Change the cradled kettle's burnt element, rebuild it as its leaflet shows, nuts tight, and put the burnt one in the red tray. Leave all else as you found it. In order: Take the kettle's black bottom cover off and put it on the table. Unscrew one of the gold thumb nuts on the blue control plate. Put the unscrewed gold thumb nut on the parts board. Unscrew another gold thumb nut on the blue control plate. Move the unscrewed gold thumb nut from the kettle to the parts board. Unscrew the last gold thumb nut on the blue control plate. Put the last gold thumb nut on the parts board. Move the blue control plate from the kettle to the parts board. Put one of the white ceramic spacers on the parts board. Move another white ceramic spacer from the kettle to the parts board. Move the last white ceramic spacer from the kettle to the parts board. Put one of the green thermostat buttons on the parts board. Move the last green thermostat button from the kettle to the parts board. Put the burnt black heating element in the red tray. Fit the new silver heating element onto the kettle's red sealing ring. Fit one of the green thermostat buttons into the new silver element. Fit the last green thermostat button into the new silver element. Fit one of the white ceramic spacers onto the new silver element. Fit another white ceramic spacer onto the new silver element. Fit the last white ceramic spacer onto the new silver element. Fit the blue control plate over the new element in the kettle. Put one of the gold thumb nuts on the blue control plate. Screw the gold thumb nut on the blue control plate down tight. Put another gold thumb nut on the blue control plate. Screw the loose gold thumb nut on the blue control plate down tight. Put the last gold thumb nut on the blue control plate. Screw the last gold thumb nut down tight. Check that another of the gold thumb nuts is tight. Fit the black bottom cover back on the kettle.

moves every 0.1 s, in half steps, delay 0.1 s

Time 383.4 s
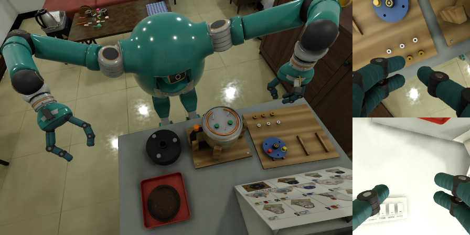C557 R414617301553554435578500563050t500466646i512533647m488533647e341593401 L578634350499600500405499531013t500515645i512485647m488486647e607596413

L586574528500472497500
L558602519501472499500
L530620510500474500500
L513626504499478499500
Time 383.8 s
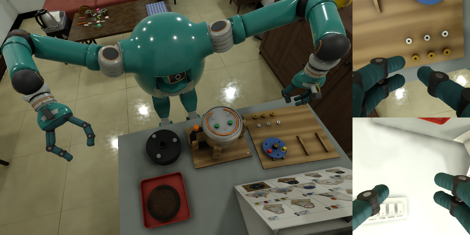C557 R414617301553554435578500563050t500466646i512533647m488533647e341593401 L595656356499600500400499508013t500515645i512485647m488486647e609600429

L504622501499486499500
L501608501
L499586501
L499560501
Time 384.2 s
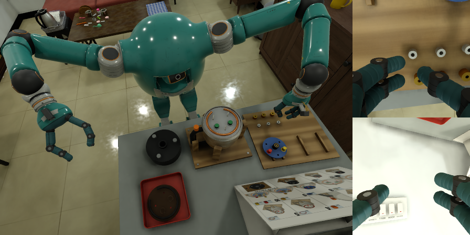C557 R414617301553554435578500563050t500466646i512533647m488533647e341593401 L595679356500600500400500502013t500515645i512485647m488486647e610602427

L499530501
L500508500
hold
hold
L496514499
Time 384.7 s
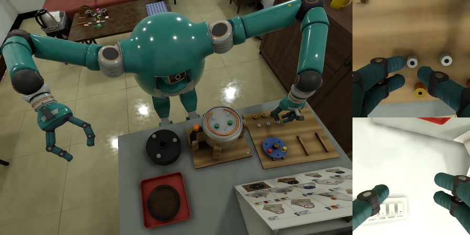C557 R414617301553554435578500563050t500466646i512533647m488533647e341593401 L595683356500600499400500502013t500515645i512485647m488486647e610603426

L493528499501500501500
L494532500
L500528500
L500518500
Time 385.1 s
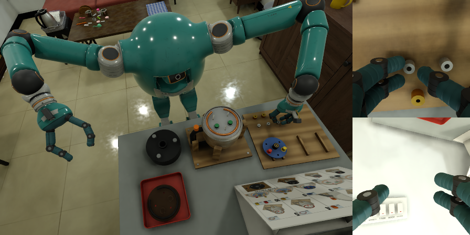C557 R414617301553554435578500563050t500466646i512533647m488533647e341593401 L594689356500600500400500502013t500515645i512485647m488486647e610604424

hold
hold
Lt500496500i500505500m500504500
Li500506500m500505500
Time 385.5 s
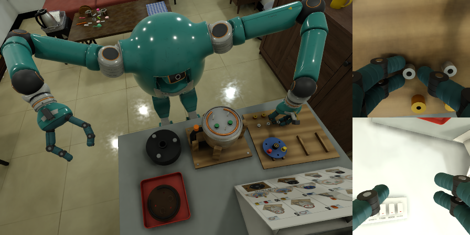C557 R414617301553554435578500563050t500466646i512533647m488533647e341593401 L594690356500600500400500502012t500515645i512486647m488486647e610604424

Lt500495500m500505500
Lt500495500i500506500m500505500
Lt500501500i500506500m500501500
L500498500t500497499i500503499m500503499
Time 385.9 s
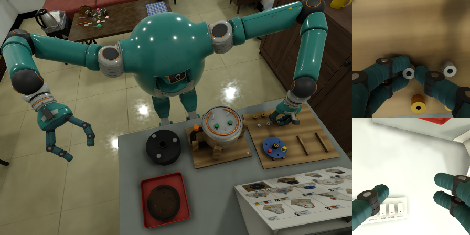C557 R414617301553554435578500563050t500466646i512533647m488533647e341593401 L594690356500600500400500502004t500511646i512490647m488490647e610604424

L500494500t500497498m500503498
L500488500t500494498i500502498m500504498
L500482500m500503499
L500478500i500503499
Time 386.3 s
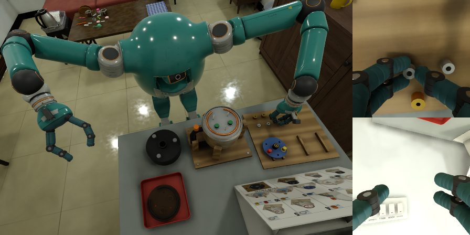C557 R414617301553554435578500563050t500466646i512533647m488533647e341593401 L594688356500600500400500502003t500511645i512491647m488491647e610604424

L500476500
L500484500
L500494500
hold
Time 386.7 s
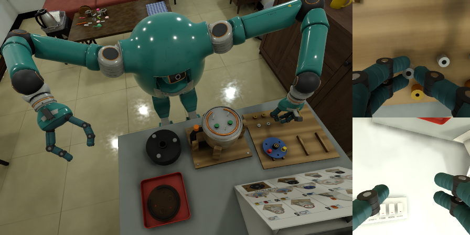C557 R414617301553554435578500563050t500466646i512533647m488533647e341593401 L594684356500600500400500502003t500511645i512491647m488490647e610603426

hold
L500474500
L501444499
L501414499
L499392499501498499500
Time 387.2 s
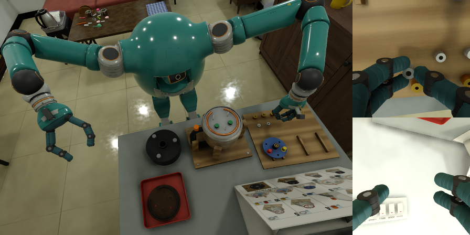C557 R414617301553554435578500563050t500466646i512533647m488533647e341593401 L594676356500600500400500502003t500511645i512491647m488490647e609601428

L497380497501492499500
L494380497500484500500
L482380493500478500500
L463390486503474500500
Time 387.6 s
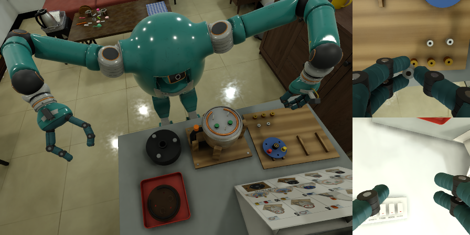C557 R414617301553554435578500563050t500466646i512533647m488533647e341593401 L593650355500600499400500493003t500511645i512491647m488490647e609599428

L437410473503474500500
L413436462501474499500e491488416
L397466458501474499500
L387486456500474500500
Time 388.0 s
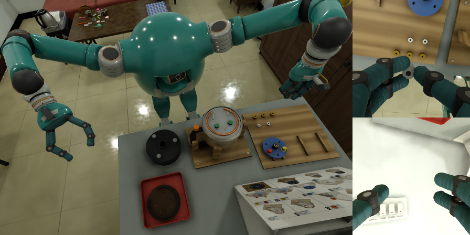C557 R414617301553554435578500563050t500466646i512533647m488533647e341593401 L578632349500600500403500474003t500511645i512491647m488490647e607597411

L384500454500472500500i500505498m500504499
L384502454500472500500e461486403
L384502454500474500500e453482406
L386500455499474501500
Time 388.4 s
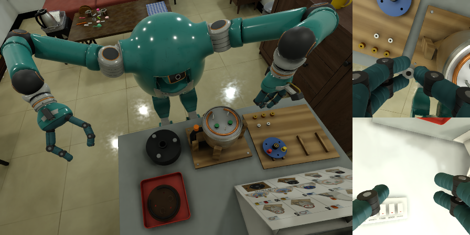C557 R414618301553554435578500563050t500466646i512533647m488533647e341593401 L556632340501600501409501457003t500511645i512491647m488491647e602596395

L394502458499474501500
L404504462500474500500
L428508472500476500500
L454512481499482501500
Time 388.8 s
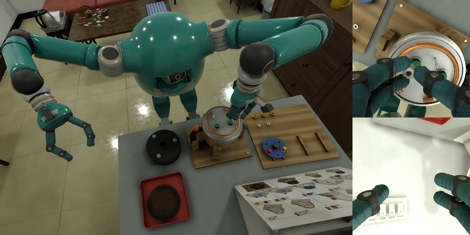C557 R414617301553554435578500563050t500466646i512533647m488533647e341593401 L531632330501600501421501439003t500511646i512491647m488491647e587593373

L480510491499490501500
hold
hold
hold
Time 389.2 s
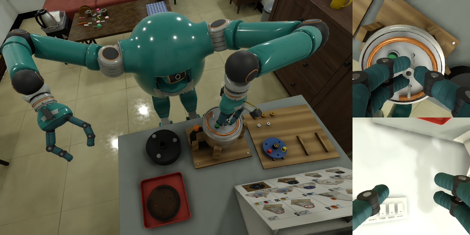C557 R414617301553554435578500563050t500466646i512533647m488533647e341593401 L527634329500600501425500434003t500511646i512491647m488491647e585593371

L494508497
L490516496499500501500
L493518499
L500514500
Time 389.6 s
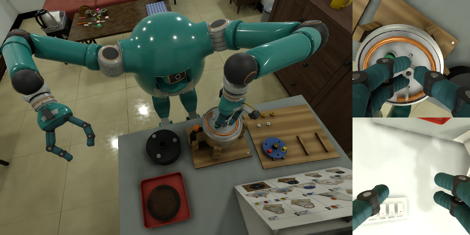C557 R414617301553554435578500563050t500466646i512533647m488533647e341593401 L525636328499600500425500434003t500511646i512491647m488491647e585594370

L501510499
L500508500e500496503
L500508500
L500506500
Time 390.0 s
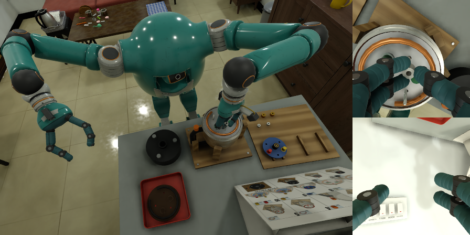C557 R414618301553554435578500563050t500466646i512533647m488533647e341593401 L525638328499600500425500434003t500511646i512491647m488491647e586594371

L500506500
L500508500
L500506500
L500504500
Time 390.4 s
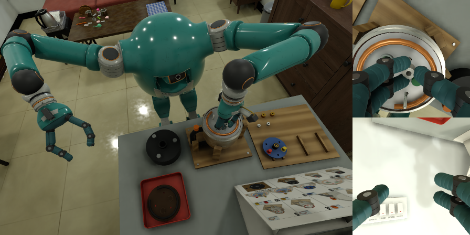C557 R414617301553554435578500563050t500466646i512533647m488533647e341593401 L525639328499600500425500434003t500511646i512491647m488491647e586595371

L500504500
hold
hold
hold
